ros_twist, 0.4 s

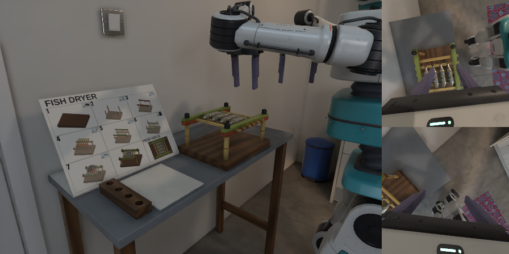R 339 -272 263, 0 0 -100, -77 -64 0, 128. L 442 20 269, -1 -18 -98, -100 10 -1, 69. Base. Camera 6 910 412, 59 -74 -31, -78 -62 0

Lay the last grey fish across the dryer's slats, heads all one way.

finished: true
